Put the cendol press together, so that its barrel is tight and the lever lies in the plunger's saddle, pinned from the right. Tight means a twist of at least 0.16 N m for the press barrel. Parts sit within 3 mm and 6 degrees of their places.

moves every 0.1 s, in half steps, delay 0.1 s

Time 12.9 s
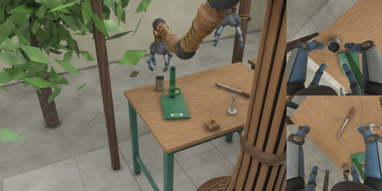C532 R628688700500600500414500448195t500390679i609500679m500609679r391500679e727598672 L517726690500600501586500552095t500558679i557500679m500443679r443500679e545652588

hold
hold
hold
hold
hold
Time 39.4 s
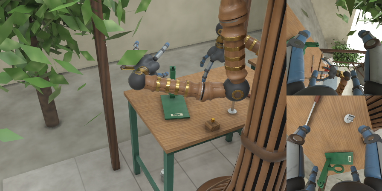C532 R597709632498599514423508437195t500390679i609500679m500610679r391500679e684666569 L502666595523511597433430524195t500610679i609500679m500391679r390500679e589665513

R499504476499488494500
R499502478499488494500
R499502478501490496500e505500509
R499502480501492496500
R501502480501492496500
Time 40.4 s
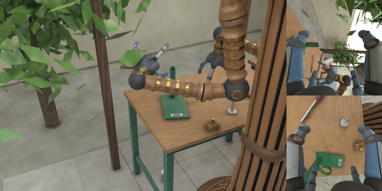C532 R595711621505599516439515422195t500390679i609500679m500610679r391500679e686666572 L502666595523511597433430524195t500610679i609500679m500391679r390500679e589665514

R501500492500496498500
R503500492500496498500
R503500494
R502500496
hold
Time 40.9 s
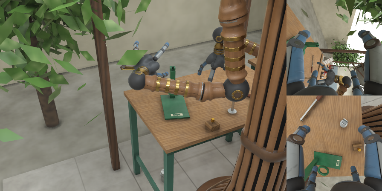C532 R595712619506599516442517420195t500390679i609500679m500610679r391500679e686666573 L502666595523511597433430524195t500610679i609500679m500391679r390500679e589665513

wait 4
R502498498
hold
hold
R504500499
B493502500
B481506500
B467510500
B456513501
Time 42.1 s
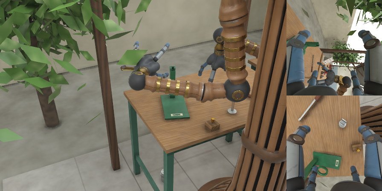C532 R596712616506599515442516420195t500390679i609500679m500610679r391500679e688666569 L503666593523511597433430524195t500610679i609500679m500391679r390500679e590665510

B449515501
B446516500
R498500502 B448515500
B454513501
B464511501
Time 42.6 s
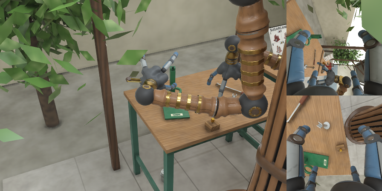C532 R604711586506598516442517420195t500390679i609500679m500610679r391500679e695666541 L511665562523510597433430523195t500610679i609500679m500391679r390500679e597665482

B476507500
B490503500
B498503500
B501507500
B501513500
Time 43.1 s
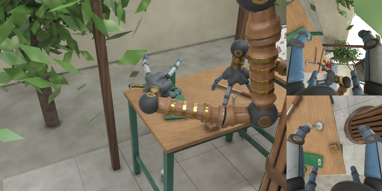C532 R607711575506598516442517420195t500390679i609500679m500610679r391500679e697666529 L514665551523511597433430523195t500610679i609500679m500391679r390500679e600665470

B500519500
B499524500
B499529500
B500534500
B500538499
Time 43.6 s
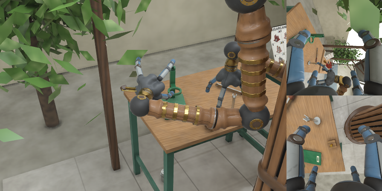C532 R597711569506599516442516420195t500390679i609500679m500610679r391500679e688666524 L504665546523511597433430523195t500610679i609500679m500391679r390500679e590665464

B500542499
B500547500
B501550500
B500553500
B500556500
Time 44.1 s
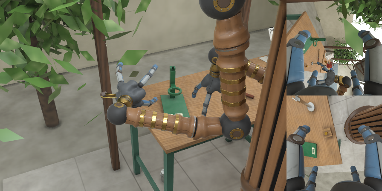C532 R576712557506599516442516420195t500390679i609500679m500610679r391500679e667666511 L483665534523511597433430524195t500610679i609500679m500391679r390500679e569665452

B500559500
B500561500
B500562500
B500563500
B500563500
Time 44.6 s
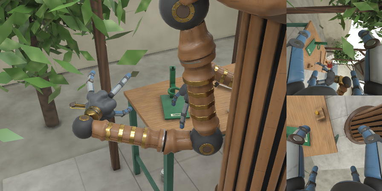C532 R547711539506599516442516420195t500390679i609500679m500610679r391500679e638666494 L454666516523511597433430524195t500610679i609500679m500391679r390500679e541665434

B500563500
B500563500
B500562500
B500560500
B500558500
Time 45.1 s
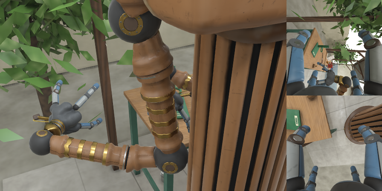C532 R517711521506599516442517420195t500390679i609500679m500610679r391500679e608666475 L424666498523511597433430524195t500610679i609500679m500391679r390500679e510665416

B500556499
B500554499
B500550500
B500546500
B500542500
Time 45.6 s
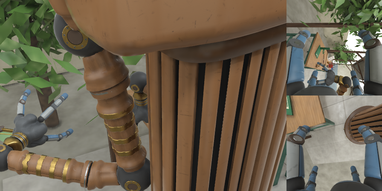C532 R491711505506599516442517420195t500390679i609500679m500610679r391500679e582666459 L397666482523511597433430524195t500610679i609500679m500391679r390500679e484665400

B500538500
B500533500
B500528500
B500523500
B500518500
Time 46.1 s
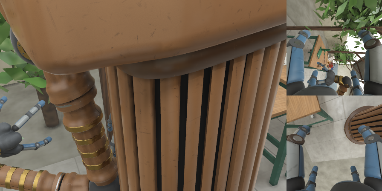C532 R473711494506598516442517420195t500390679i609500679m500610679r391500679e564666449 L380666471523511597433430524195t500610679i609500679m500391679r390500679e467665390

B500513500
B500508500
B501503499
B504502497
B509505494
